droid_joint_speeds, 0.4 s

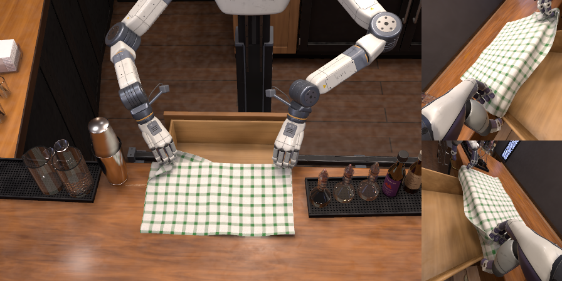R joints 43 43 -36 82 70 -66 -24, 628 -273 1075, 0 0 -100, 74 67 0, 48, tips 15 15 124, 21 78 125, 4 79 125, -12 79 122, -28 81 109. L joints 76 36 -92 89 55 -49 40, 637 106 1076, 0 0 -100, -91 41 0, 48, tips 15 -15 125, 21 -78 125, 4 -78 125, -12 -78 122, -28 -81 109. Torso joints 900. Base. Camera 1639 40 2453, -61 -10 -79, -7 100 -7

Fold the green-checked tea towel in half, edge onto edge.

[0.00, 0.01, 0.01, 0.02, 0.01, -0.01, 0.01, 0.50, 0.000, 0.000, 0.000, 0.000, 0.000, 0.000, 0.000, 0.000, 0.000, 0.000, 0.000, 0.000, 0.000, 0.000, 0.000, 0.01, 0.01, 0.01, 0.02, 0.00, -0.02, 0.01, 0.50, 0.000, 0.000, 0.000, 0.000, 0.000, 0.000, 0.000, 0.000, 0.000, 0.000, 0.000, 0.000, 0.000, 0.000, 0.000, 0.000, 0.000, 0.000, 0.000]
